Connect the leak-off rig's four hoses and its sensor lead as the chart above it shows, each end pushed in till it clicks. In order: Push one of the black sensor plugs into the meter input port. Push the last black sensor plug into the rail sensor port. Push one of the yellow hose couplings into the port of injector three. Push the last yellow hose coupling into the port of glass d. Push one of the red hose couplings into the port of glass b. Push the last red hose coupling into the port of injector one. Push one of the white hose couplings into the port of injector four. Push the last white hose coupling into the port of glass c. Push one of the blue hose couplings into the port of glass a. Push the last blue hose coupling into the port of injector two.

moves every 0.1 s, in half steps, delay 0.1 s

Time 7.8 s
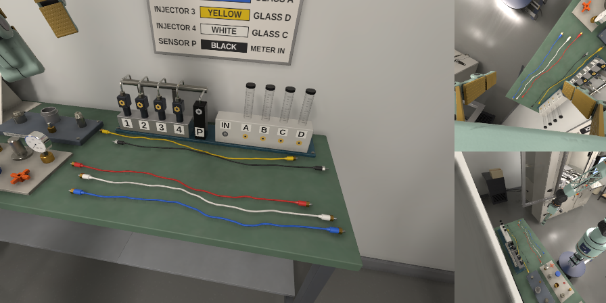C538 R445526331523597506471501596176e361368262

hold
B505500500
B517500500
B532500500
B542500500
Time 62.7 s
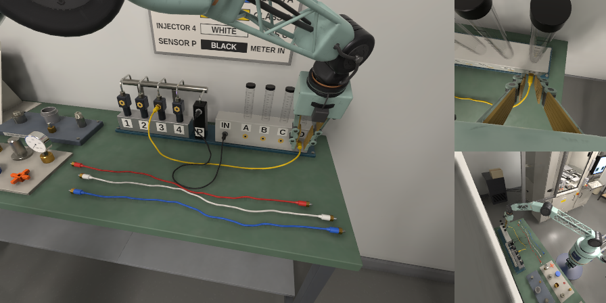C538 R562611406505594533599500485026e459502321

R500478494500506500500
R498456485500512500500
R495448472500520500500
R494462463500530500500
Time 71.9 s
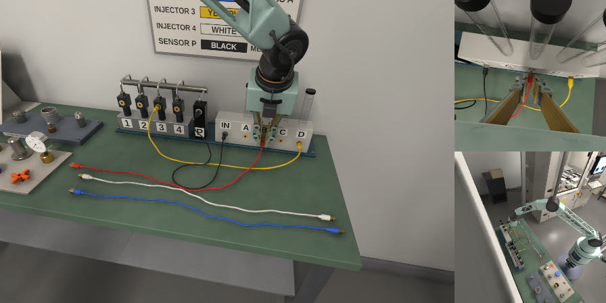C538 R533611409505595532599500484012e442475323

R504502516
R504502516
R504502516
R503500511
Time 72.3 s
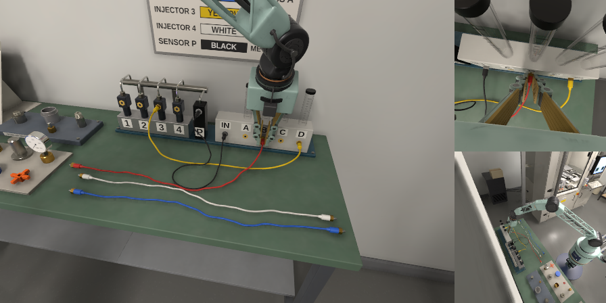C538 R533611410505595532599500484012e443476324

hold
R503500505
R502500501
R500500500
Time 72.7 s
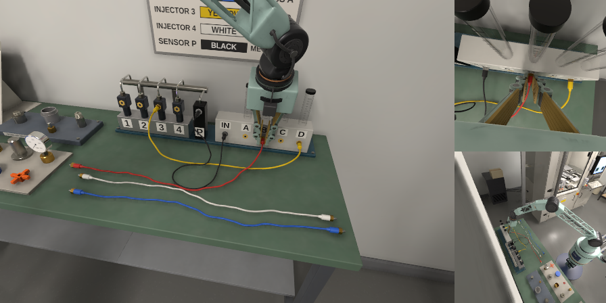C538 R533611411505594532599500484012e443476324

R500500500
hold
hold
R499500502500500500513
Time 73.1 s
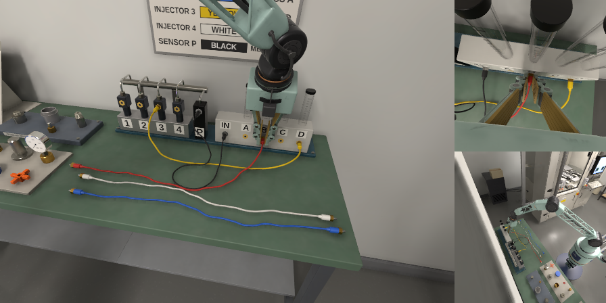C538 R533612411506594533599500484012e442475324

hold
hold
hold
hold
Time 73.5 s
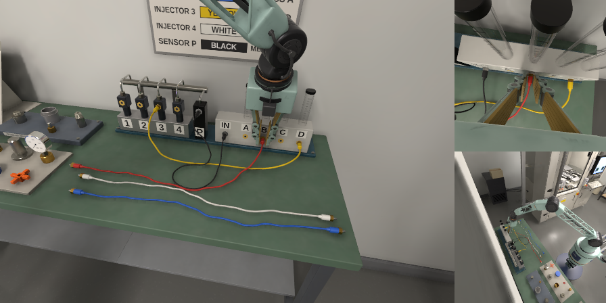C538 R533611411506594533599499484025e442475324

hold
hold
hold
R498478493500496500500
R491456487500490500500
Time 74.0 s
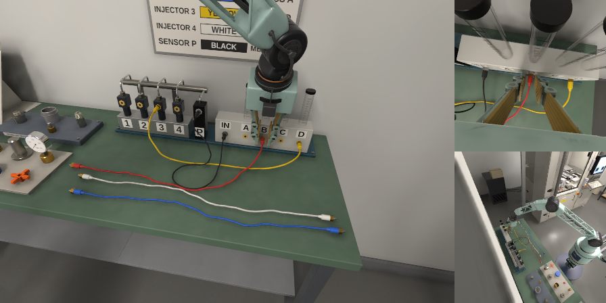C538 R533612411506594533599500484026e442475324

R464438482500482500500
R436438482500476500500
R414442482500470500500
R405450484498468499500
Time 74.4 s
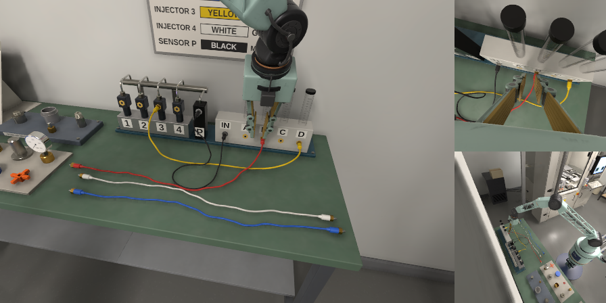C538 R526601407503594534600498495026e437466320

R400460485498468501500
R396464486497468503500
R395470483497466503500
R392476485497464503500
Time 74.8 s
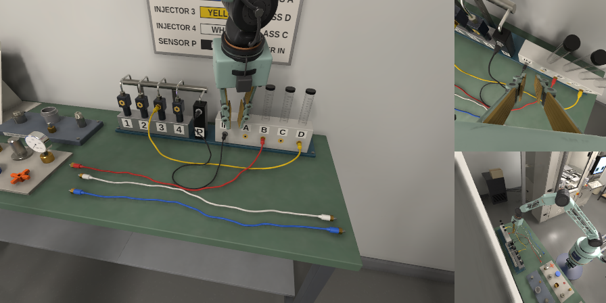C538 R506591404498594534598496517026e425451316

R393484483497464503500
R391492482497464503500
R390498484497462503500
R390502484497462503500
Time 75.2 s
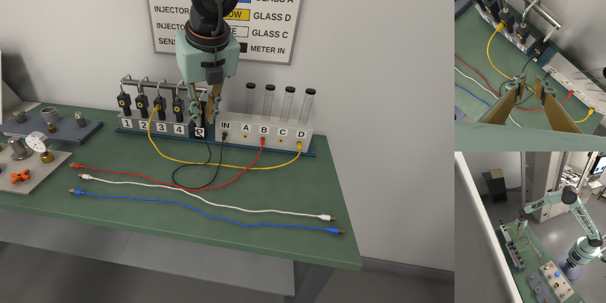C538 R483588400491594532591495541026e414440313

R391506482499464504500
R388506484499464504500
R390506484499464504500
R392506485497464503500
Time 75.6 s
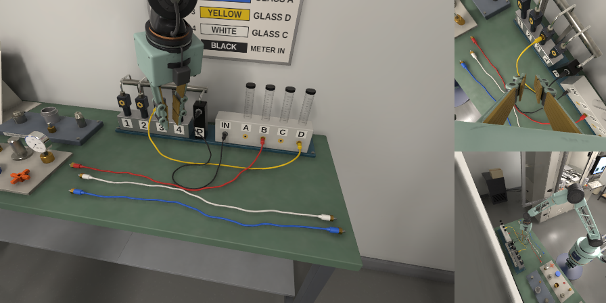C538 R460588397484594529577493563026e405433312

R393508483498464501500
R391510482499464502500
R391516482499464504500
R392518485499466504500
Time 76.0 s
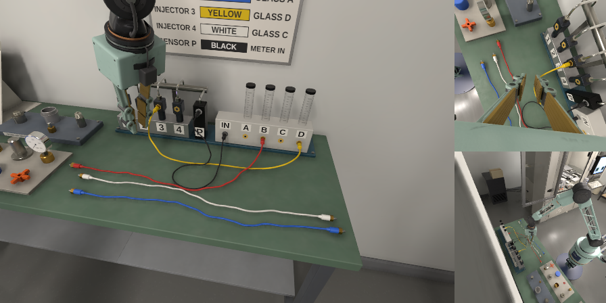C538 R438590393479595525559492580026e395428313

R394526485499468504500
R397532484499470502500
R399538482499470502500
R401540483499472502500
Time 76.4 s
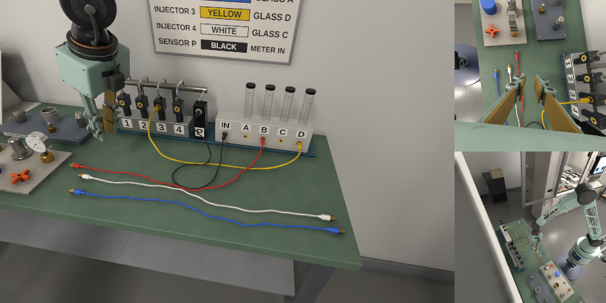C538 R416595390474595519539492592026e387425315

R409542485499476502500
R420540488499478502500
R441530490499484504500
R462520496499490504500
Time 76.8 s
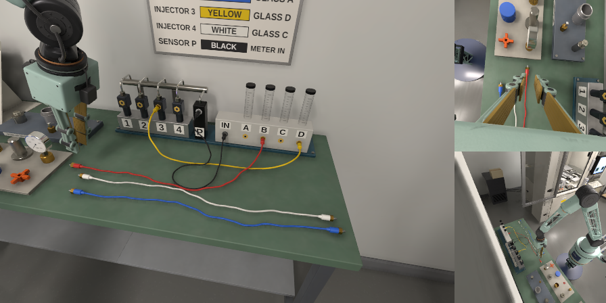C538 R396604386471595514521492597026e382426321

R480508497
hold
hold
hold
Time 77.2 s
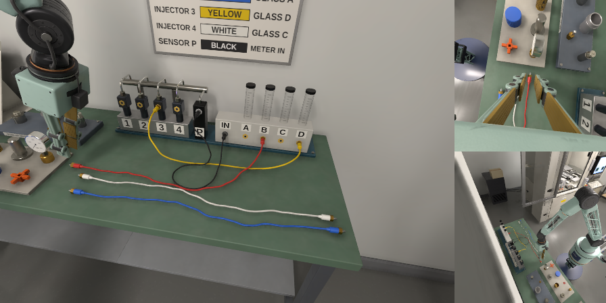C538 R391606386470594513517492598026e381427323

R500516500
R501534502
R501550504
R501554504
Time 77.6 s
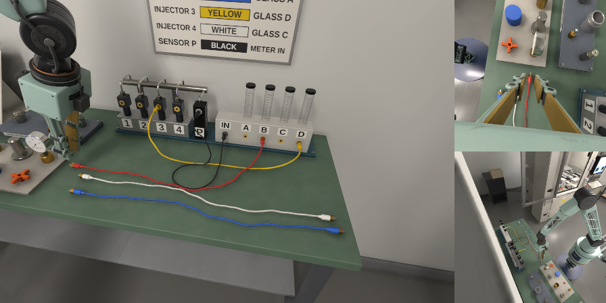C538 R391610386469594512517493598026e382429325

R499548504
R501538504
R500526500
R502518501502502499500
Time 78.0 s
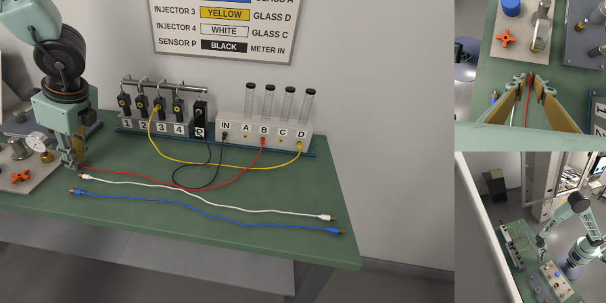C538 R391620387469594512517493598026e387435332

R500510500
hold
hold
R500504500500500500474
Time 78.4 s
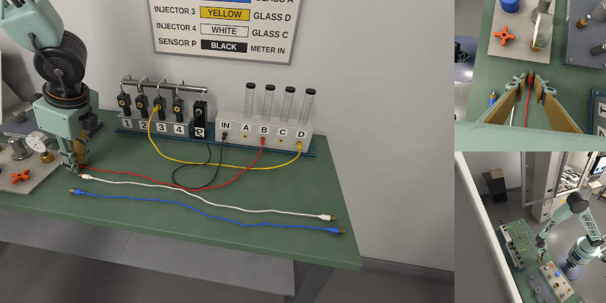C538 R391622387469594513518492598026e388436333

hold
hold
hold
hold
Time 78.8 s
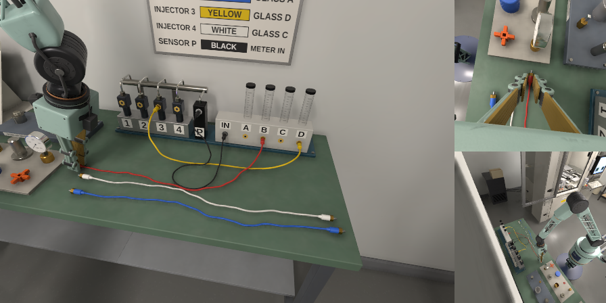C538 R391622387469594513518492598013e388436333

hold
hold
hold
R499480502500506500500
R501456502498514499500
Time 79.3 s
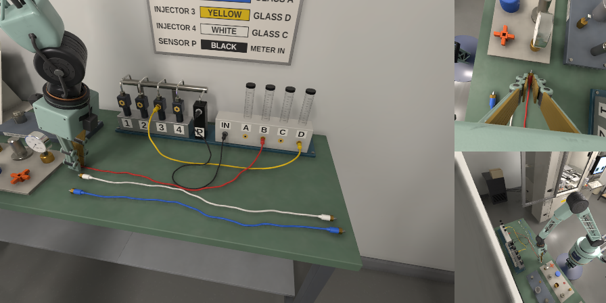C538 R391622387469594513518492598012e388436333

R505440505498524499500
R509442513498532499500
R512448518498536501500
R513452520498536501500
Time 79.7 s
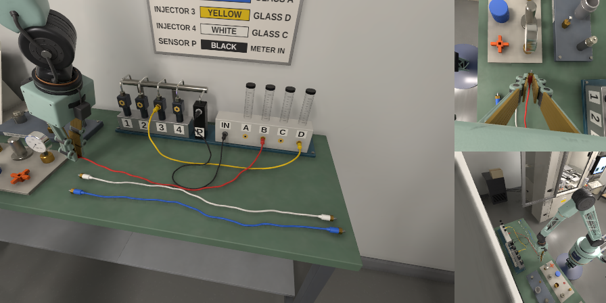C538 R392612388472594517534493594012e382429325

R513456520499536502500
R514458518499536502500
R514460518500538500500
R515464521500538500500
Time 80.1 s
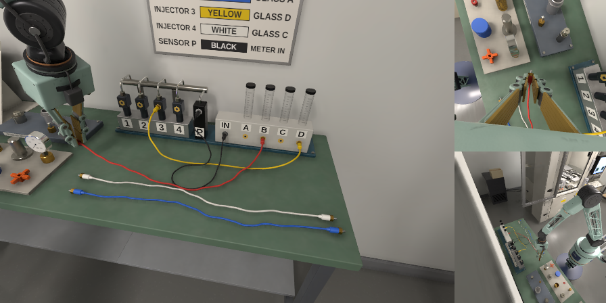C538 R395602392477594523558495581012e378424319

R514470523500538500500
R518474524498536501500
R518480526499536502500
R520484526499536502500
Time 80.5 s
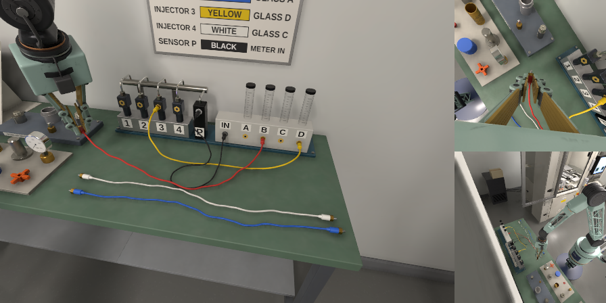C538 R398595397483595527578496562012e374420315

R519488528500538500500
R519490528500538500500
R519492528500538500500
R521494529500538500500
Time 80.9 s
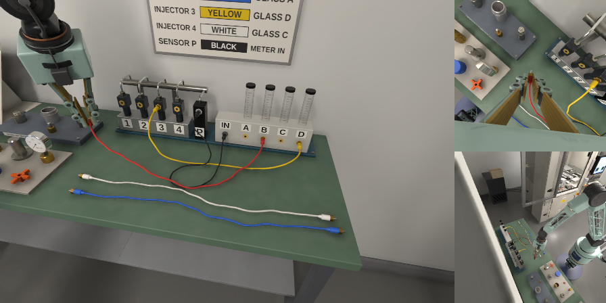C538 R402593403489595530592498539012e372420315

R521494529500536500500
R521494531500536500500
R518494534500538500500
R517498542500536500500
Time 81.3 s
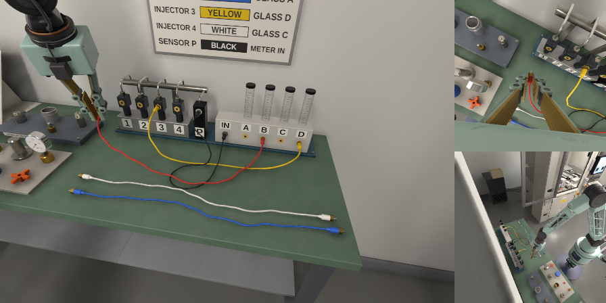C538 R407591409497595531599499513012e371420317

R518504555501532498500
R515512564502528501500
R510510561502520499500
R507504543502510499500
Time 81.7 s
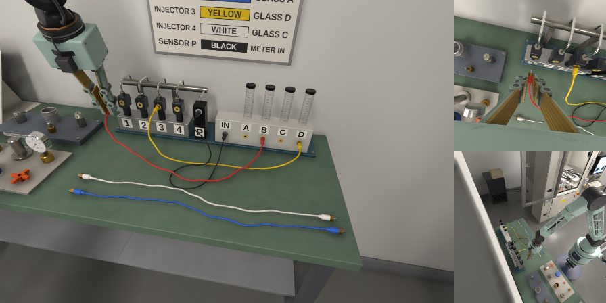C538 R410592420503595530599500488012e370424324

R502500521
R500500506
hold
hold
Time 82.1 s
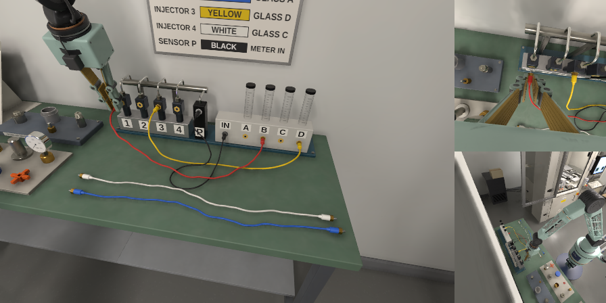C538 R411593426505595531599500484012e370426328

R501500504500502500500
R502498509500504500500
R502498509
R500500508500502500500
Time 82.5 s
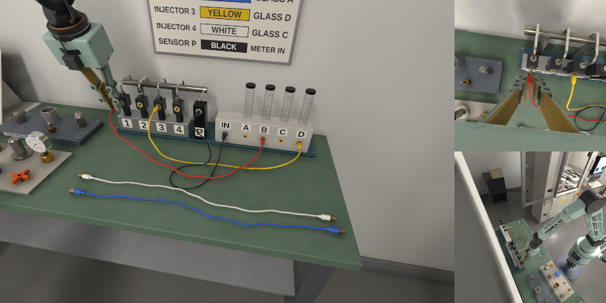C538 R411593426505595531598500483012e370426328

R501500511
R503500513
R503500513
R502500515
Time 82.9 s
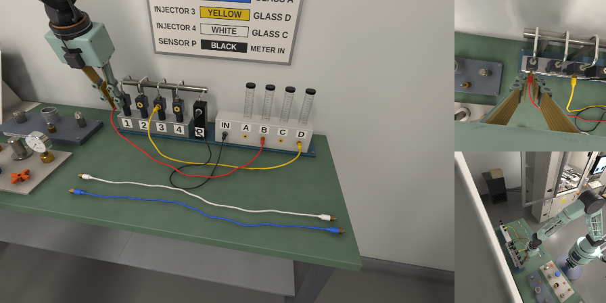C538 R412592428506595531598500482012e370427329

R504500516
R503500518
R503500518
R503500518
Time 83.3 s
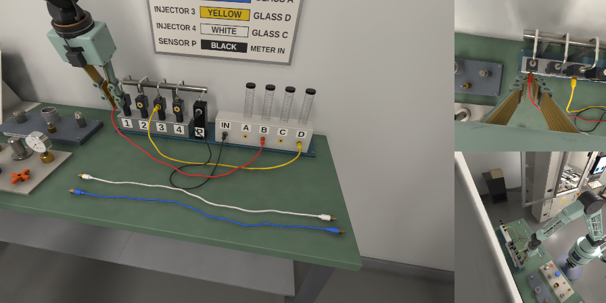C538 R412592429505595529598500482012e370428331

hold
hold
R501500504
R500500500
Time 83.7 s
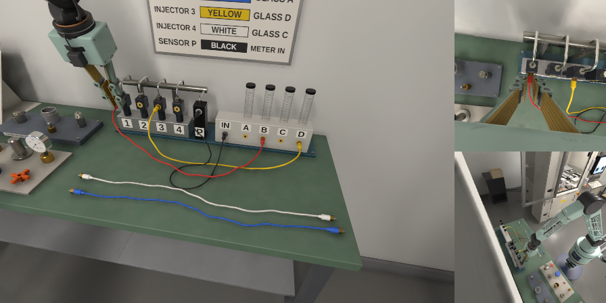C538 R412593430505595530598500482012e370428331

hold
hold
R500500500500500500500
hold
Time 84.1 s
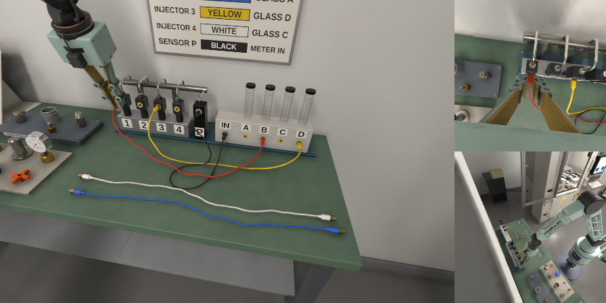C538 R412593430506595531598500482012e370428330

hold
hold
hold
hold
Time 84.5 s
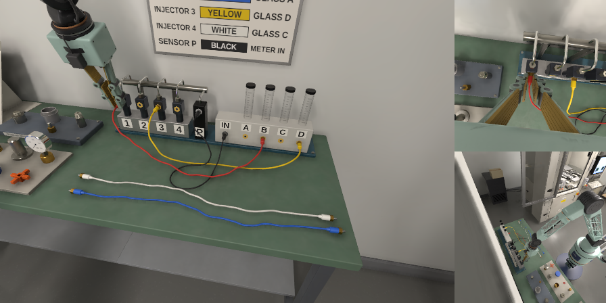C538 R412592430506595531598500482012e370428330

hold
hold
R500500500496500501514
hold
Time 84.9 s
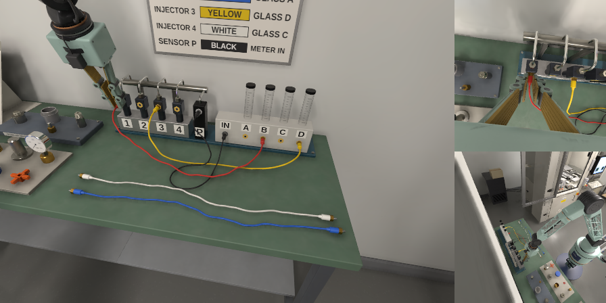C538 R412592430506595531598500482012e370428330

hold
hold
hold
hold
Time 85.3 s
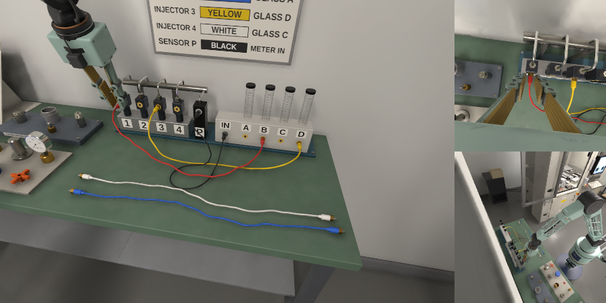C538 R412593430506595532598500482026e370427330

hold
hold
R500478494498496499500
R498456485498490499500
R495450472500480500500
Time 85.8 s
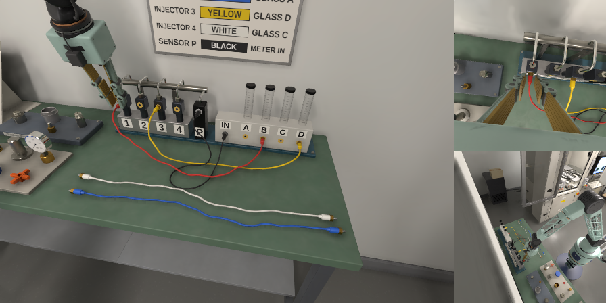C538 R412590429505595531599500484026e370427329

R494462463500470500500
R493480457501464498500
R492490454501462498500
R494500455498462499500
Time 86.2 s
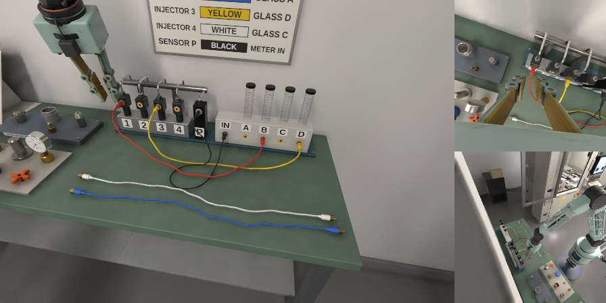C538 R411583421500594533600498506026e369421320

R493506457498462499500
R493510457500462500500
R493514457500462500500
R495518457500464500500
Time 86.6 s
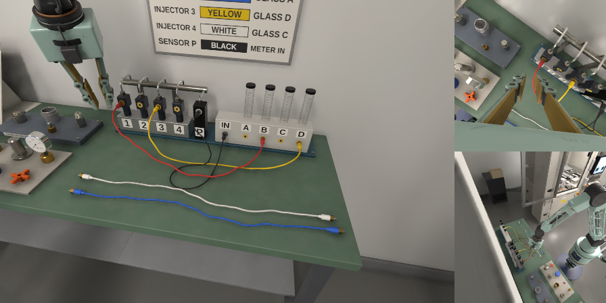C538 R409584412492594532594496533026e371419316

R493522457498464499500
R492526454498462499500
R493526457500462500500
R493526457500462500500
